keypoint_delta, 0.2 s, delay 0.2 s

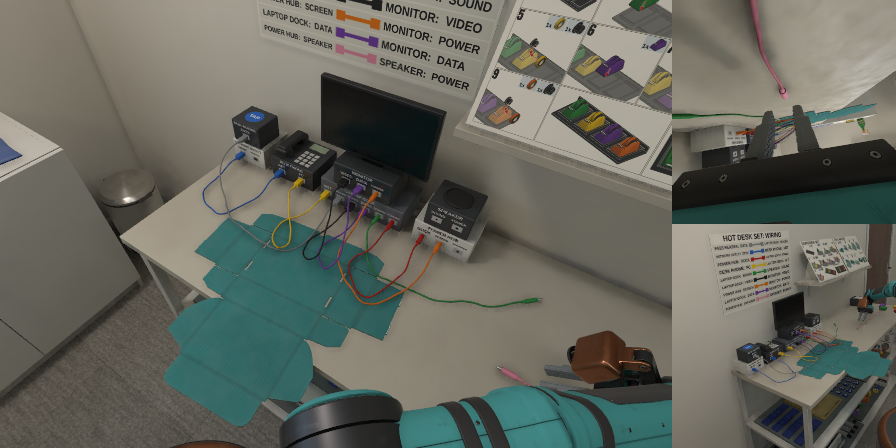R 402 677 260, -65 64 42, -54 0 -84, 23. Camera 1555, 2 73 68, 100 -3 0

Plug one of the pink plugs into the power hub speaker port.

R459536526501501500501501500
